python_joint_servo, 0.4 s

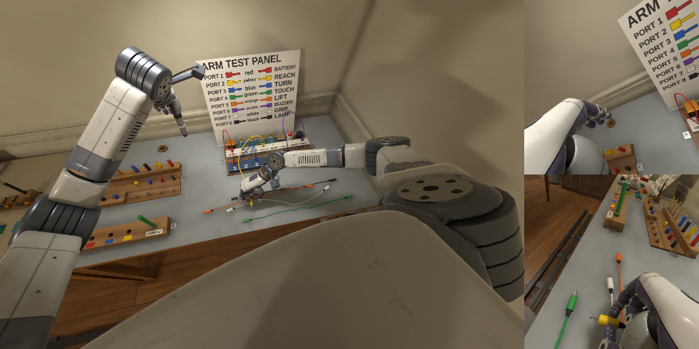R joints 39 48 -77 90 99 -40 -38, 411 -137 40, -31 17 -94, 45 89 1, 2, tips 18 34 107, 18 56 108, 7 45 63, -10 42 56, -22 42 50. L joints 64 7 -53 88 25 -99 53, 625 -13 356, 0 0 -100, -100 0 0, 96, tips 15 12 123, 21 -106 124, 4 -106 125, -13 -107 122, -28 -104 102. Torso joints 844. Base. Camera 112 -32 741, 48 -25 -84, -46 -89 0
right.servo_j([0.687, 0.838, -1.348, 1.577, 1.729, -0.700, -0.665])
right.gripper.move(0.002)
right.move_thumb(0.018, 0.034, 0.107)
right.move_index(0.018, 0.056, 0.108)
right.move_middle(0.007, 0.045, 0.063)
right.move_ring(-0.010, 0.042, 0.056)
right.move_little(-0.022, 0.042, 0.050)
left.servo_j([1.112, 0.120, -0.919, 1.536, 0.442, -1.728, 0.918])
left.gripper.move(0.096)
left.move_thumb(0.015, 0.012, 0.123)
left.move_index(0.021, -0.106, 0.124)
left.move_middle(0.004, -0.106, 0.125)
left.move_ring(-0.013, -0.107, 0.122)
left.move_little(-0.028, -0.104, 0.102)
torso.move(0.844)
base.move(0.000, 0.000, 0.000)

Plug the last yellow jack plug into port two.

right.servo_j([0.792, 0.997, -1.363, 1.906, 1.158, -0.606, -0.287])
right.gripper.move(0.000)
right.move_thumb(0.018, 0.040, 0.104)
right.move_index(0.020, 0.049, 0.105)
right.move_ring(-0.011, 0.042, 0.057)
right.move_little(-0.021, 0.042, 0.051)
